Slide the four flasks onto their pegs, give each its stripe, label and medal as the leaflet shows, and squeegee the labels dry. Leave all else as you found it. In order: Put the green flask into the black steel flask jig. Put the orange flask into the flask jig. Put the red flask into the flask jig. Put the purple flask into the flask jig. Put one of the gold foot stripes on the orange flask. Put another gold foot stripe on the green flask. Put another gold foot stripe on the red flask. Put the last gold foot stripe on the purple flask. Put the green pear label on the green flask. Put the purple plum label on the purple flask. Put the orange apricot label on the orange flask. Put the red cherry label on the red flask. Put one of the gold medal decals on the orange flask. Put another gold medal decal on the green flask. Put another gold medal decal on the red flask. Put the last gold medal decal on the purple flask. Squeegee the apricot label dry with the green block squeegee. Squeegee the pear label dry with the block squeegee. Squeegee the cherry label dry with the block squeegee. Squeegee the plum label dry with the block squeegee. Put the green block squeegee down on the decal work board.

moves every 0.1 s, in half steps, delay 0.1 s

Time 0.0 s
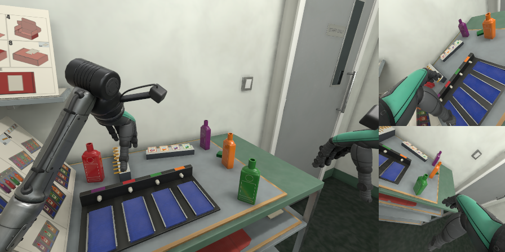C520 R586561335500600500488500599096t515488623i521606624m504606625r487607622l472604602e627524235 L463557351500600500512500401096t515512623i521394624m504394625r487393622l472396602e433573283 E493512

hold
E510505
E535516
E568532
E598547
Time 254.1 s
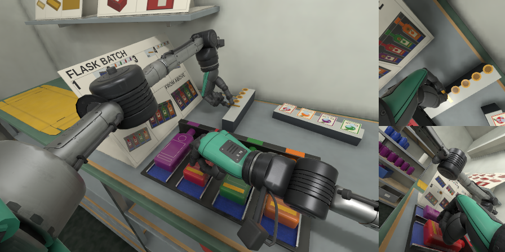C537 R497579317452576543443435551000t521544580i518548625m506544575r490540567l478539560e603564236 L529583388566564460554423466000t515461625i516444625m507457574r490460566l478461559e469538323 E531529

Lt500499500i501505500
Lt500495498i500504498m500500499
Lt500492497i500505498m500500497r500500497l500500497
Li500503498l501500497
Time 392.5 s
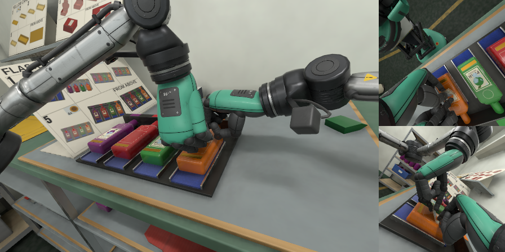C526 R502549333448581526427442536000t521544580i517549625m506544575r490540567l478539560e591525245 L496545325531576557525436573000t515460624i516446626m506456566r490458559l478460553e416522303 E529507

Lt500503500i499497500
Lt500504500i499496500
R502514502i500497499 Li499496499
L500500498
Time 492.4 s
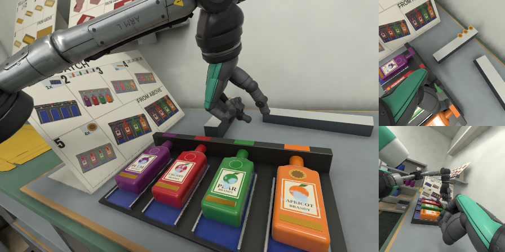C525 R570536271429569515452438562000t521544580i517547624m506544575r490540567l478539560e617545172 L526539333564577492561443445014t515475625i515435625m507456574r490460566l479461559e431507303 E529507

L469506555490478490500t500497500i500501500m499500500r500499500l500500501
L470504553490480490500t500494499i500504499m500500499l500500499
L470502553490480490500t501488497i501508497m500500497r500500498l500500498
L469502555490480490500t500502501i499497501m500500501r500500501l500500501
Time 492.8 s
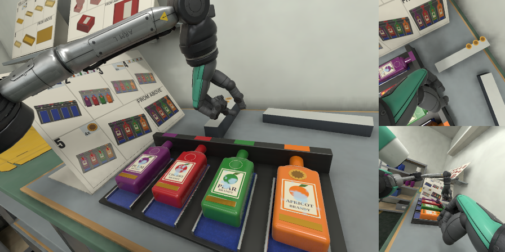C525 R570536271429569515452438562000t521544580i517547624m506544575r490540567l478539560e617545172 L520540346570571497564435459005t515469624i516440624m506456574r490460565l479461559e428511304 E529507

L469504557490480490500t500497500i500501500m500501500r500500499l501500500
L469506557490480490500t499507502i498491503m500500502r500500502l500500502e498506502
L469506555490478490500m500500501
L471504555492478490500
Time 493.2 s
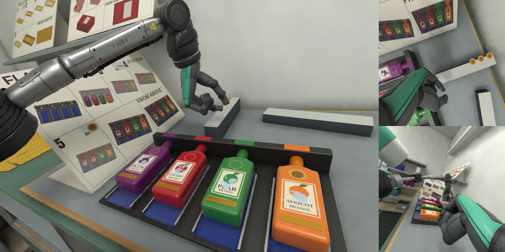C525 R570536271429569515452438562000t521544580i517547624m506544575r490540567l478539560e617545172 L514541359576565502564427475001t515465623i516442624m506457573r490460565l479461559e427513305 E529507

L473508555492480490500
L477508557491480488500i500499500
L481508557491480488500
L489510558490480490500
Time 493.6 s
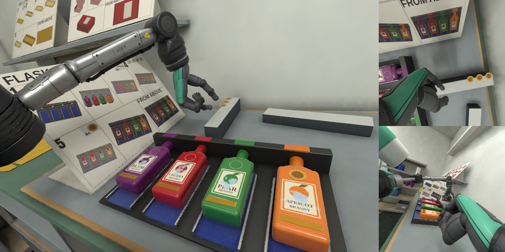C525 R570536271429569515452438562000t521544580i517547624m506544575r490540567l478539560e617545172 L509542372580559510560421490007t515469624i515437625m506456574r490460566l479461560e429516306 E529507

L499512556490480490500
L512512551492482492500
L518512545494484494500
L518510537496488494500
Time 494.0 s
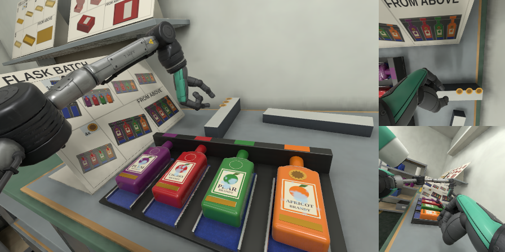C525 R570536271429569515452438562000t521544580i517547624m506544575r490540567l478539560e617545172 L509544384582555517555416505008t515469624i515437625m506456574r490460566l479461560e439518309 E529507

L515508533496490494500
L511506527496490496500
L511504521498492498500
L508504510500496498500
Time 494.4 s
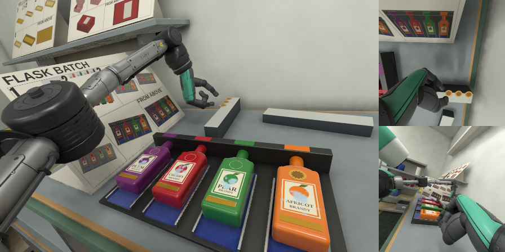C525 R570536271429569515452438562000t521544580i517547624m506544575r490540567l478539560e617545172 L513546392583552521551415512008t515469624i515437625m506456574r490460566l479461560e452520310 E529507

hold
L498498500
hold
L500498500
